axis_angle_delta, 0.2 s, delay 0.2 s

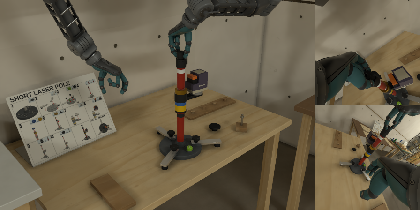R 29 -356 294, 0 0 -100, 62 78 0, 57, tips 15 11 124, 24 82 125, 7 83 125, -10 40 66. L 174 -127 426, 1 -1 -100, 100 5 1, 24, tips 17 -26 125, 24 -65 125, 5 -65 125, -10 -43 56. Base. Camera 1109 -988 805, -71 56 -42, 63 78 -2

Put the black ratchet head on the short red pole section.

right position: 0.0 0.0 0.0; gripper: 5.7; thumb: 0.0 -0.1 0.0; index: 0.0 0.0 0.0; ring: 0.0 0.0 0.0
left position: 0.0 0.0 0.0; rotation: 0.10 0.05 -0.99 0.2; gripper: 4.8; thumb: -0.1 1.2 -0.1; index: 0.0 -1.3 0.0; middle: 0.0 -1.4 0.0; ring: 0.0 0.2 0.6
base: 0.0 0.0 0.0
